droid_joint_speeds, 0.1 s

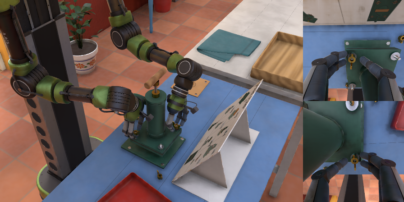R joints -13 -5 102 42 -88 103, 421 -56 862, 0 6 -100, 3 -100 -6, 28, tips 0 -22 145, 12 23 146, -12 24 146. L joints -12 14 80 40 -89 98, 536 54 861, 0 0 -100, -10 -100 0, 31, tips 0 24 145, 12 -23 147, -12 -24 146. Torso joints 710. Base. Camera 953 -737 1737, -43 64 -64, 84 55 -1

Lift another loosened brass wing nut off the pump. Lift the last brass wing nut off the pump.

[0.00, 0.00, 0.00, 0.00, 0.00, 0.00, 0.79, 0.000, 0.051, -0.003, 0.000, -0.039, -0.011, 0.000, -0.041, -0.011, 0.00, 0.00, 0.00, 0.00, 0.00, 0.00, 0.79, 0.000, -0.053, -0.001, 0.000, 0.045, -0.001, 0.000, 0.035, 0.003, 0.000, 0.000, 0.000, 0.00]
